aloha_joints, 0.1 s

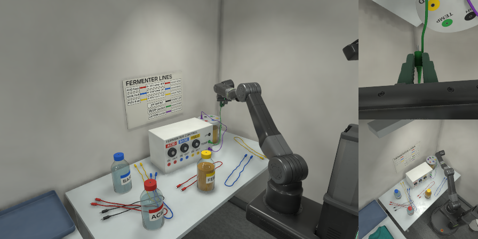R joints 27 58 31 -10 54 -161, 763 -468 1068, 48 -40 -78, 67 74 3, 12. Torso joints 430. Base. Camera -230 879 1537, 70 -63 -33, -67 -74 -3
[0.475, 1.019, 0.534, -0.167, 0.934, -2.816, 0.11, 0.430, 0.000, 0.000, 0.000]

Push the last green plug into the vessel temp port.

[0.446, 1.048, 0.532, -0.216, 0.838, -2.789, 0.00, 0.430, 0.000, 0.000, 0.000]
